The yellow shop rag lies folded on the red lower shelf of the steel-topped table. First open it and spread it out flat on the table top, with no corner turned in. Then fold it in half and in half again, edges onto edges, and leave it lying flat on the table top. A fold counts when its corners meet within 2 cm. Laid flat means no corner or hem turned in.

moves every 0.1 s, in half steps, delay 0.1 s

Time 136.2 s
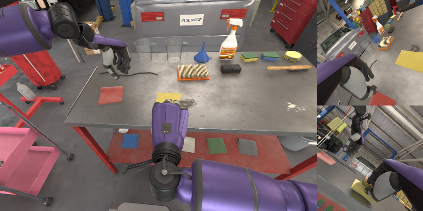C548 R496639359506574567507433574000t527571716i537595719m507591717r479595712l452592691e608603252 L439619419500600500443500418034t526448717i537388719m507388719r478387713l451384691e309542333

R506472538470500503500
R504474539470500503500e499464563
R505476541470500503500e497460567
R506478542468500504500
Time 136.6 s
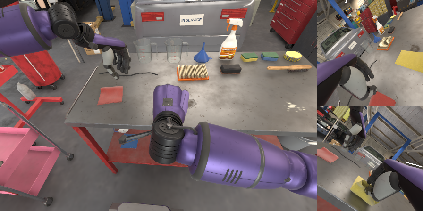C548 R497635367504589545508455589000t527571716i537595719m507590717r479595712l452592691e608597263 L439619419500600500443500418034t526448717i537388719m507388719r478387713l451384691e309542333

R505480541468500504500
R505482544468500504500
R507492550468500504500
R509502556468500504500e475464561
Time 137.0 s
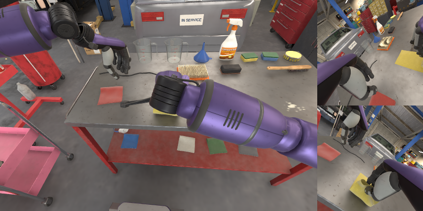C548 R498633374502597522509478597000t527571716i537595719m507590717r479595712l452592691e606589276 L439619419500600500443500418034t526448717i537388719m507388719r478387713l451384691e309542333

R508512558470500503500e469466560
R509516563470500503500
R509522563471502504500
R510528564475502503500
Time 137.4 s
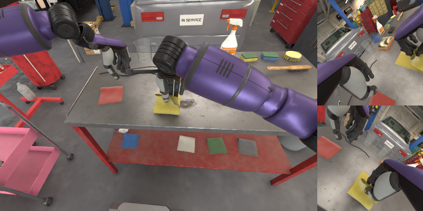C548 R500636385500600493508506599000t527571716i537595719m507590717r479595712l452592691e599581289 L439619419500600500443500418034t526448717i537388719m507388719r478387713l451384691e309542333

R511534562480502503500
R510532550487502502500
R508524534497502502500
R505512514
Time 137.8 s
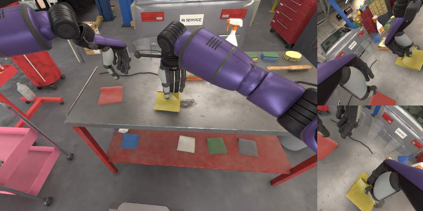C548 R501643398498595469507531595000t527571716i537595719m507590717r479595712l452592691e589577300 L439619419500600500443500418034t526448717i537388719m507388719r478387713l451384691e309542333

hold
hold
hold
R500502497502502499500
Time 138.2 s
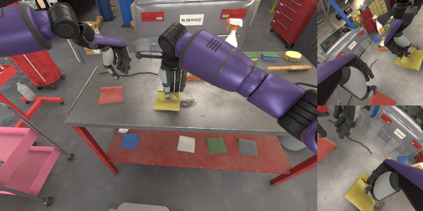C548 R502644399497596472508528596000t527571716i537595719m507590717r479595712l452592691e589578300 L439619419500600499443500418034t526448717i537388719m507388719r478387713l451384691e309542333

hold
R499498498
hold
R500498500499498498500
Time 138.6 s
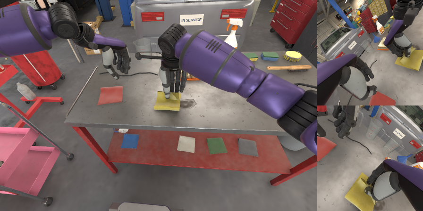C548 R502644399497596472509528596000t527571716i537595719m507590717r479595712l452592691e589578299 L439619419500600499443500418034t526448717i537388719m507388719r478387713l451384691e309542333

R501500504493494500500
R499502513486490501500
R499506518477488499500
R497506520472484499500
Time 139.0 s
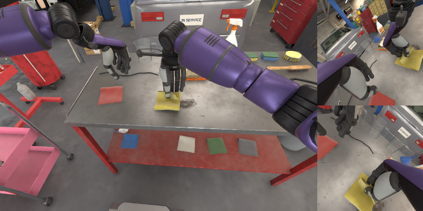C548 R502645401499593464503536593000t527571716i537595719m507590717r479595712l452592691e586576302 L439619419500600500443500418034t526448717i537388719m507388719r478387713l451384691e309542333

R498506521473484500500
R498504521477486499500
R498502514486488498500
R498500507494492499500
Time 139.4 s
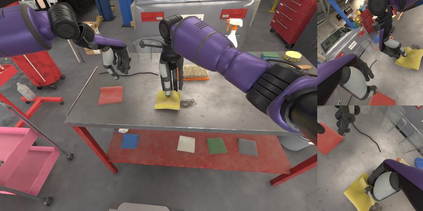C548 R502646404505581442492558581000t527571716i537595719m507590717r479595712l452592691e570568314 L439619419500600500443500418034t526448717i537388719m507388719r478387713l451384691e309542333

hold
R503498498508500497500
hold
hold
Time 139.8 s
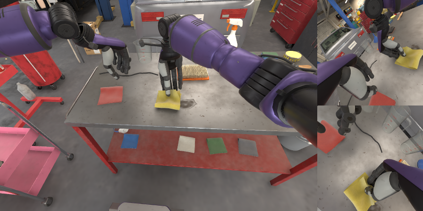C548 R502646405508580441491559580000t527571716i537595719m507590717r479595712l452592691e565566316 L439619419500600499443500418034t526448717i537388719m507388719r478387713l451384691e309542333

hold
hold
hold
hold
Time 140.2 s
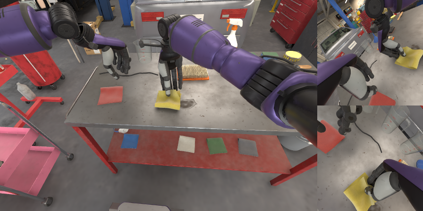C548 R502646405508581442491559580000t527571716i537595719m507590717r479595712l452592691e566566316 L439619419500600499443500418034t526448717i537388719m507388719r478387713l451384691e309542333

R498498504
R499500508
R499498506
hold
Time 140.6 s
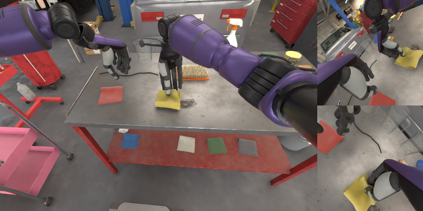C548 R502647406507581441491559580000t527571716i537595719m507590717r479595712l452592691e565565317 L439619419500600499443500418034t526448717i537388719m507388719r478387713l451384691e309542333

hold
hold
R500498497504500502500
R500496497508500501500t501512496i499492497m500502500r500503500l499505500e497496502
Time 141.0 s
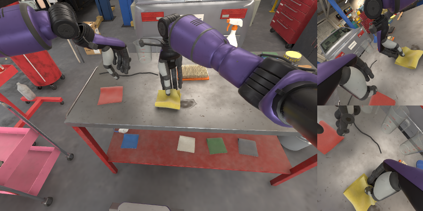C548 R502647407507581442491558581000t527571716i537595719m507590717r479595712l452592691e565565317 L439619419500600499443500418034t526448717i537388719m507388719r478387713l451384691e309542333

R501492494514502502500t500497500i499504499m500512502r499510501l498514501
R502488496520504503500t499485502i500515501m500516502r500513501l497518500
R503490498522506503500t499482502i500515500m500516502r500512501l500515500
R503494500525508504500t499485502l502510499
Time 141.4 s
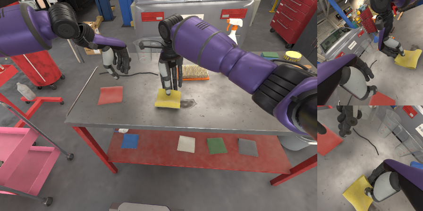C548 R502645407506588454491547588014t527563717i537604719m507604719r478606713l450608691e574568313 L439619419500600499443499418034t526448717i537388719m507388719r478387713l451384691e309542333

R504496509525510504500t500494500i500503499l502505500
R507496517522510503500t500499500
R508494521520508503500i500499500
R505490521518504501500
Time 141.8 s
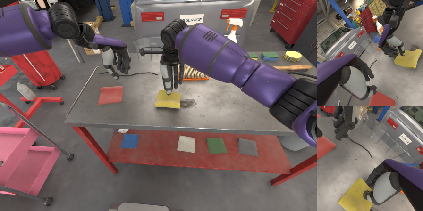C548 R503645411501596473497527596030t526553718i537610719m507610719r478611713l452615691e584573305 L439619419500600499443499418034t526448717i537388719m507388719r478387713l451384691e309542333

R503478515520498500500
R502464506521492502500
R501444492520486503500e530490490
R503430480517480503500
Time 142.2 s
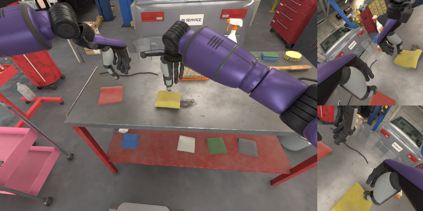C548 R503639415501599489494511599030t526553718i537610719m507610719r478611713l452615691e590575301 L439619419500600499443499418034t526448717i537388719m507388719r478387713l451384691e309542333

R503424473514472502500
R502432466510468503500
R503446468502470503500
R503462473497474502500
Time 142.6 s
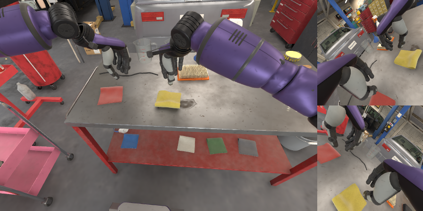C548 R504626411501600501476499597030t526553718i537610719m507610719r478611713l452615691e602571295 L439619419500600499443499418034t526448717i537388719m507388719r478387713l451384691e309542333

R501478484494480502500
R501488492495488504500
R501494494497496502500
hold
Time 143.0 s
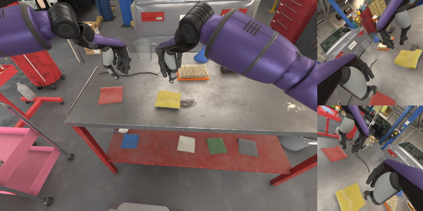C548 R504620408500600501461500592030t526553718i537610719m507610719r478611713l452615691e607568294 L438619419500600499443500418034t526448717i537388719m507388719r478387713l451384691e309542333

hold
hold
R498504491500492500500t500496500i500504500m500504500r500504500l500504500
R499508486500482500500t500488500i500513500m500513500r500512500l500512500
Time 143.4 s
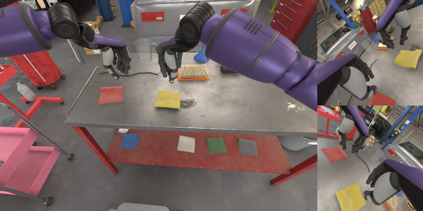C548 R504620407500600500461500592030t526553718i537610719m507610719r478611713l452615691e607568294 L439619419500600499443500418034t526448717i537388719m507388719r478387713l451384691e309542333

R499512478500476500500t500485500i500516500m500516500r500514500l500515500
R497514475501470502500r500511500
R497518472501468502500i500505500e506496498
R499520471500466503500r500502500
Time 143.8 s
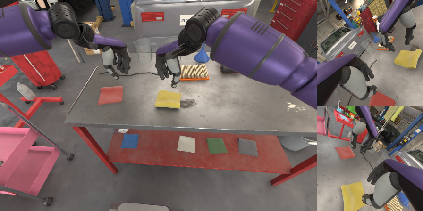C548 R504623404500600501445500583059t526539718i537625719m507625719r478625713l452629691e610568291 L439619419500600499443500418034t526448717i537388719m507388719r478387713l451384691e309542333

R497518472500466503500
R499518471498466501500
R499518471498466501500
R496518471500466503500
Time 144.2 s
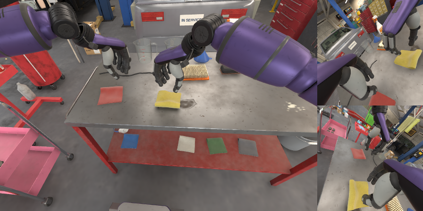C548 R503627398500600501424500565062t526538718i537626719m507626720r478627713l452630691e613566289 L439619419500600499443500418034t526448717i537388719m507388719r478387713l451384691e309543333

R496520471500468503500
R497520472498468501500
R497520472497468500500
R495520474497470500500
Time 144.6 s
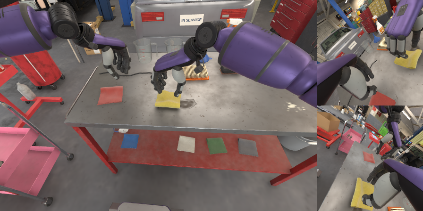C548 R502632392499600502410499543062t526538718i537626719m507626720r478627713l452630691e613567289 L439619419500600500443500418034t526448717i537388719m507388719r478387713l451384691e309543333

R496534478498478501500
R499546481498488501500
R501548484
R501540487
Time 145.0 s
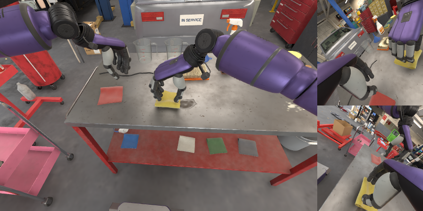C548 R501639388499600501403498526062t526538718i537626719m507626720r478627713l452630691e611570288 L439619419500600499443500418034t526448717i537388719m507388719r478387713l451384691e309543333

R498528487e483510507
R498520487
R501518487
R501518487
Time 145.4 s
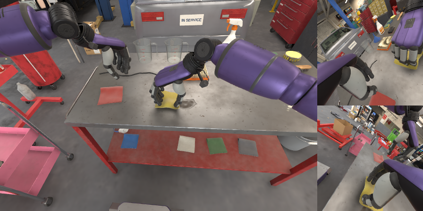C548 R501647385499600500403499526062t526538718i537626719m507626720r478627713l452630691e611572287 L439619419500600499443500418034t526448717i537388719m507388719r478387713l451384691e309542333

R500512490
hold
R500502497499500498500
hold
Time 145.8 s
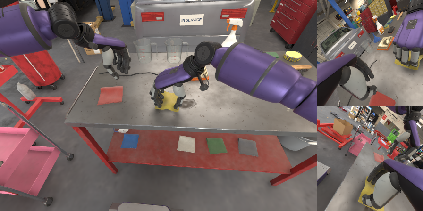C548 R501649384498600501404498526062t526538718i537626719m507626719r478627713l452630691e612574285 L439619419500600499443500418034t526448717i537388719m507388719r478387713l451384691e309542333

Rt501500500
R500498497i500501501
R500480497
R503458498
